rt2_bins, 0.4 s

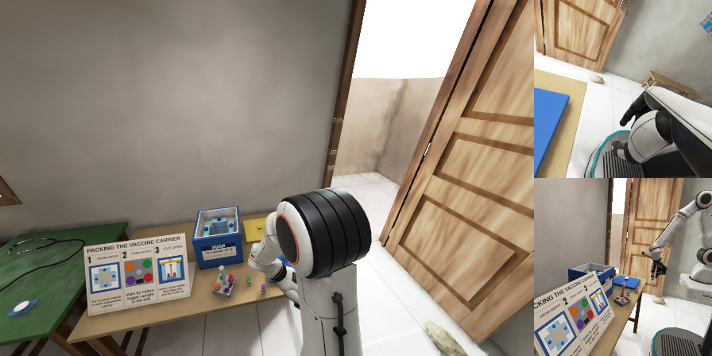R 384 -115 136, 7 -6 -100, -52 -86 1, 20, tips 21 37 177, 22 96 178, 9 62 105, -14 57 94, -30 55 85. Base. Camera 28 129 900, 84 -26 -47, -30 -96 0

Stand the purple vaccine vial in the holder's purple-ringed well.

0 181 177 121 134 135 184 217 128 128 128 128 128 128 128 128 128 128 128 128 128 128 128 128 128 128
